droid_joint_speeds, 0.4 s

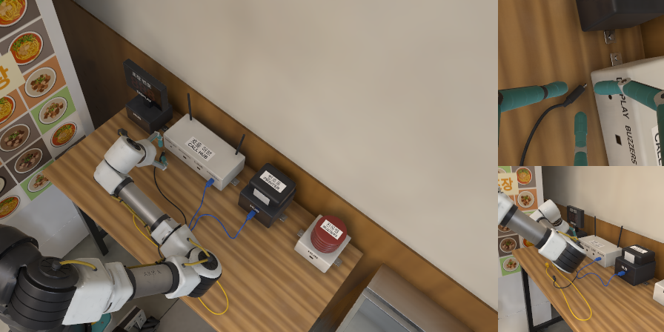R joints 45 32 -73 120 19 -86 125, 586 -28 49, 56 11 -82, 58 -76 29, 36, tips 0 -24 200, 21 12 200, -21 12 200. Torso joints 367. Base. Camera -18 -569 1335, 48 18 -86, 49 -86 10

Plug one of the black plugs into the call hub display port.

[0.01, -0.01, 0.03, -0.01, 0.07, -0.03, -0.01, 0.80, 0.000, 0.000, 0.000, 0.000, 0.000, 0.000, 0.000, 0.000, 0.000, 0.000, 0.000, 0.000, 0.000]
